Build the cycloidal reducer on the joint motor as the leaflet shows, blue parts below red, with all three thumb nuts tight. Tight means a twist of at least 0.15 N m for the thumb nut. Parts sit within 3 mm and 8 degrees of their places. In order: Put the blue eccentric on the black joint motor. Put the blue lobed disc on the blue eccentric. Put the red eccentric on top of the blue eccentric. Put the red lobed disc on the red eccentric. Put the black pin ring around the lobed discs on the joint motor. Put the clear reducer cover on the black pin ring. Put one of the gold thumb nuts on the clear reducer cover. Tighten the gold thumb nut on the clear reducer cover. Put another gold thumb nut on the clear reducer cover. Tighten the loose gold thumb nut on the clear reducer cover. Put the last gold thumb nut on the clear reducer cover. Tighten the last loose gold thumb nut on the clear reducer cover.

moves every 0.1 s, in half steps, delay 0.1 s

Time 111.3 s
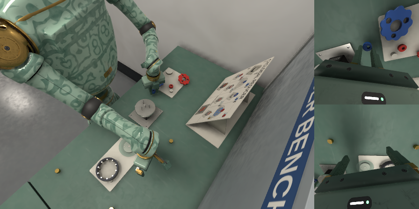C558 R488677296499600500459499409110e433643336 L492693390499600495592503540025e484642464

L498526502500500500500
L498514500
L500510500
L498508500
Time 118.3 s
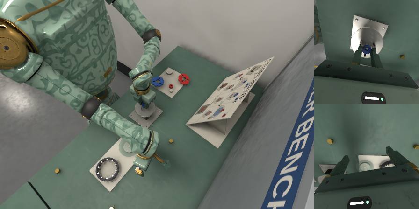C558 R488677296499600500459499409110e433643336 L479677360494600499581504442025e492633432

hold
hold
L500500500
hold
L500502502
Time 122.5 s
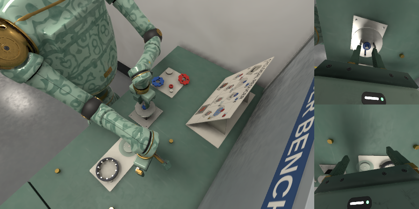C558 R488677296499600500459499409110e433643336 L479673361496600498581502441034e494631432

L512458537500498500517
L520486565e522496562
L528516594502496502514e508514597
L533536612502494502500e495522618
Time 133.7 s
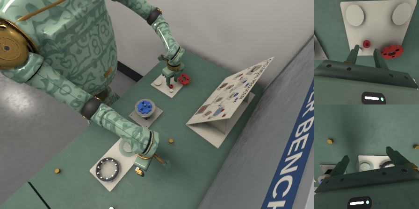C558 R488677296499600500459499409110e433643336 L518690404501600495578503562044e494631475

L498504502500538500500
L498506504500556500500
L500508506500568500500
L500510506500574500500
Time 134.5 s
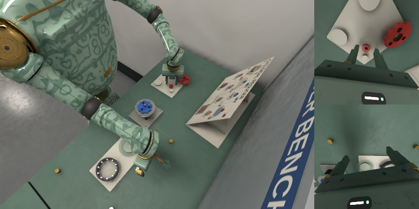C558 R488677296499600500459499409110e433643336 L517693407496600496599503487044e494630476

L498520502500516500500
L498522500500506500500
L500520498500502500472
L500510500
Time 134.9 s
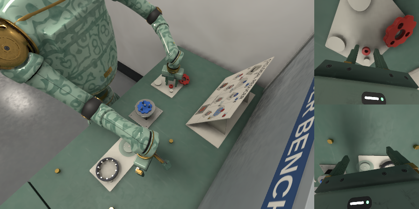C558 R488677296499600500459499409110e433643336 L516697408496600497597503475039e494631476

hold
hold
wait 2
L498482500
L496462498500506500500
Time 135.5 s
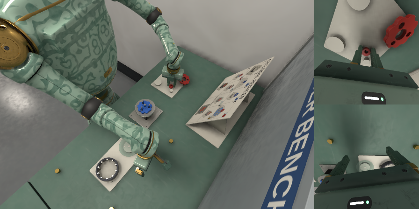C558 R488677296499600500459499409110e433643336 L516698408496600497597504475025e493631476

L489448487500532500500
L478446473500560500500e515490489
L468456460500584500500e514498475
L463466452500598500500e514500465
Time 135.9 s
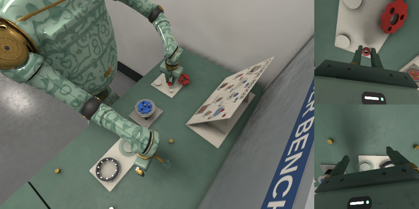C558 R488677296499600500459499409110e433643336 L513687404495600498585503448025e496629476

L461470449500604500500e515498459
L459470449500606500500e513498457
L459472449500606500500e511500455
L457474447500606500500
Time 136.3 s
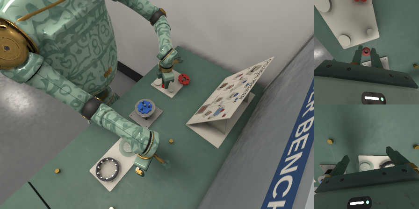C558 R488677296499600500459499409110e433643336 L504680395495600502516503401025e499628465

L459476449500604500500
L459476449500606500500
L459474449500606500500e503500446
L461470447500606500500e502500444
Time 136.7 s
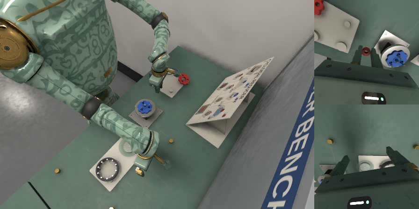C558 R488677296499600500459499409110e433643336 L497675385499600505442504419025e501628454

L461472449500604502500e502498444
L463472450500606502500e500496444
L461476451498606500500e493498445
L461482451498604500500e487500445
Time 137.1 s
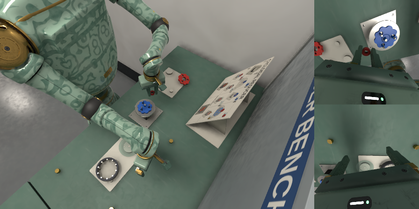C558 R488677296499600500459499409110e433643336 L491670374502600505402503482025e501627442

L459488453500600500500e483506447
L463494458500592500500e479508451
L472506466500572500500e476512464
L481516477498548500500
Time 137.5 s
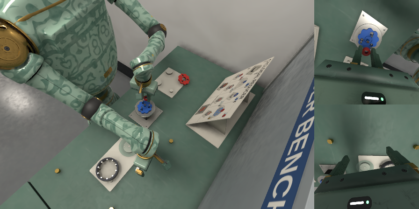C558 R488677296499600500459499409110e433643336 L485668365505600503409503541025e498628434

L491518487498524500500
L496514496
L500512500
L500508500500500500500
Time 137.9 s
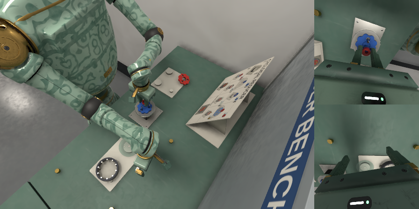C558 R488677296499600500459499409110e433643336 L483672362505600502417503555025e494631431

L500504500
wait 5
L500500502
hold
hold
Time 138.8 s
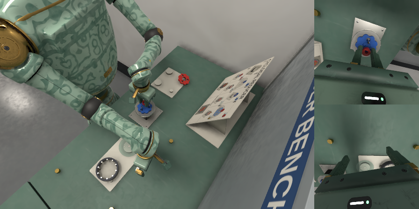C558 R488677296499600500459499409110e433643336 L484673362505600502417503555025e494631432

hold
L500500500
L500506498500502500500
L500508498
L498508500
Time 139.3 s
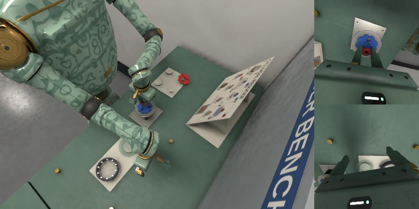C558 R488677296499600500459499409110e433643336 L484674362505600502417503556025e493632432

L498506502
L500506502
L500508500
L500510498
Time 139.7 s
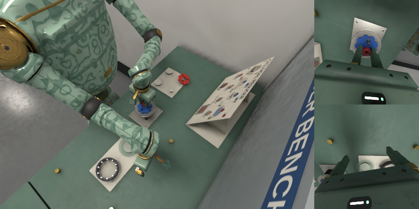C558 R488677296499600500459499409110e433643336 L484675362505600502417503556025e493633432

L500510500
L500510500
L500510500
L500510500
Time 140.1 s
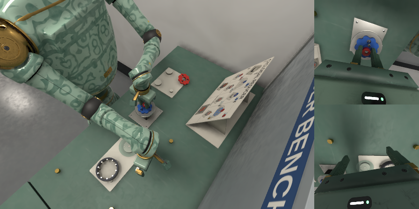C558 R488677296499600500459499409110e433643336 L484678362505600502417503556025e492633432

L500508502
hold
hold
L500500500
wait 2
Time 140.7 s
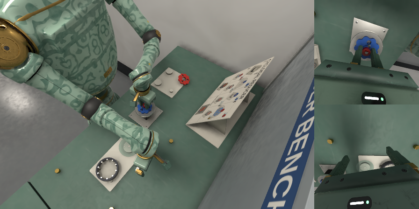C558 R488677296499600500459499409110e433643336 L484679362505600502417503556025e491634432

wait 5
L500500500500500500515
L500500500500500500508
hold
hold
L498496500
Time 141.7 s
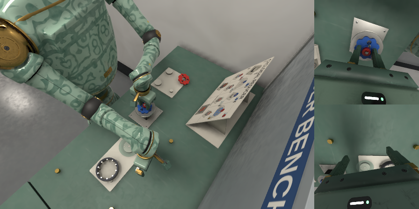C558 R488677296499600500459499409110e433643336 L484679362505600502417503556033e491634432

L498480500
L500460500
L500448502500498500500
L505446508502494500507
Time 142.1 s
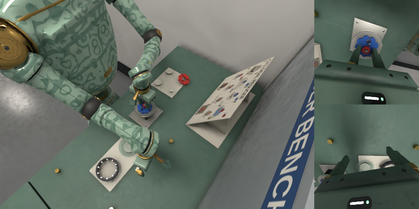C558 R488677296499600500459499409110e433643336 L484675361505600502417503556033e493632432

L526466528504480504500
L547490547508464506509
L562508562509452509500e523492556
L568518564509448509507
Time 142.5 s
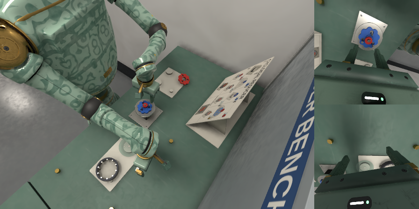C558 R488677296499600500459499409110e433643336 L489668367502600505410500543048e500627435

L568524568512446507500
L568524568512448505508
L568524568514448505500
L566524568514448505507
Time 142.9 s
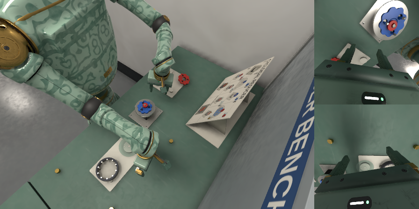C558 R488677296499600500459499409110e433643336 L503672382494599511400493506063e503625448

L566522568514448503500
L568522570516448503508
L568522570518448503500
L568522568518450501508e503492522
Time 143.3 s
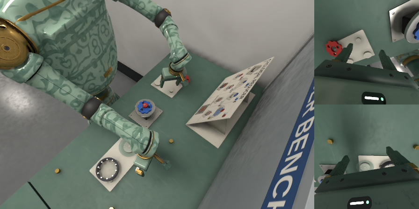C558 R488677296499600500459499409110e433643336 L516677397485597518406491467078e505622457

L566522566518450499500
L562524566520450499506
L564522566520452497500
L560522560518458497503
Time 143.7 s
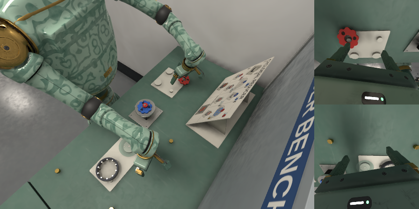C558 R488677296499600500459499409110e433643336 L530682411476594524425497434092e506620460

L545526545514468497500
L528528526508480499500
L511518511504492498500
L502506502502498498500
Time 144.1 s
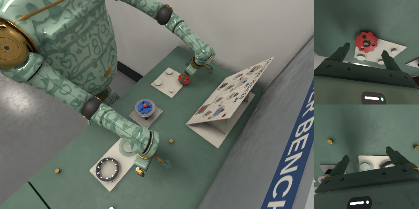C558 R488677296499600500459499409110e433643336 L539687421470592527443505418095e507620458

hold
hold
L498514500498500498500
L494526502
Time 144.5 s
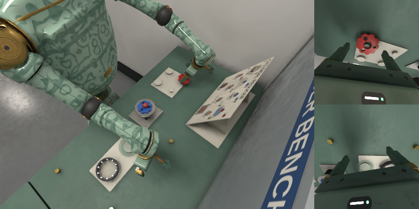C558 R488677296499600500459499409110e433643336 L539688421470592527444506417095e507620457

L492528503
L494524504
L496520504
L496514502
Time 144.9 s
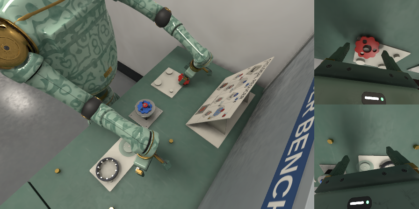C558 R488677296499600500459499409110e433643336 L538694421471592526444506417095e505622457

hold
L498502500
hold
L500500502500500498468
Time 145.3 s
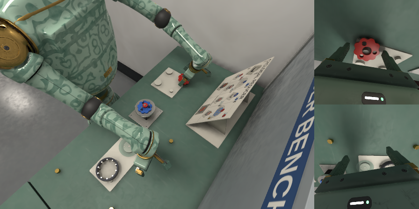C558 R488677296499600500459499409110e433643336 L538696422471592526444506417095e505623457

hold
L498500502500500500500
L498498500
hold
hold
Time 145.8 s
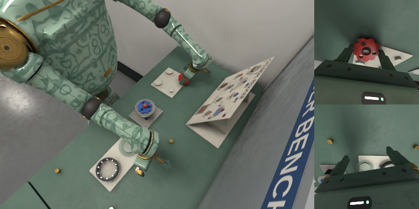C558 R488677296499600500459499409110e433643336 L538696422471592526444506417073e505623457

L500480500
L496458496
L483448481496500498500
L466448464494500496500
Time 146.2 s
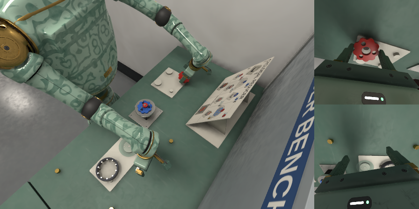C558 R488677296499600500459499409110e433643336 L537690421472592526444506417073e505622459

L446456442494502494500
L431466425493502492500
L423468419491502491500
L421466419491504491500
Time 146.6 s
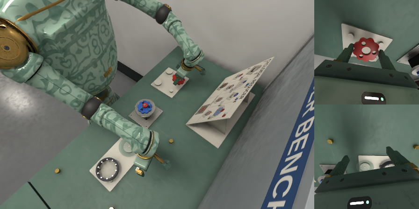C558 R488677296499600500459499409110e433643336 L525682408478595521444506418073e506621462

L421464417491504491500
L419464417491504491500
L417466417491502489500
L417468415491502489500
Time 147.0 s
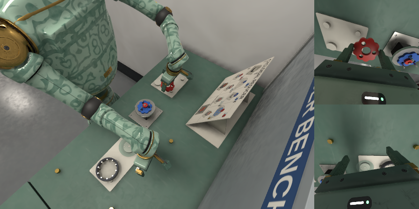C558 R488677296499600500459499409110e433643336 L509675391486598515442504419073e506621456

L417472415491504489500
L419474417489504489500e488508429
L421476423489504491500e482510431
L426484431491504491500e480508433
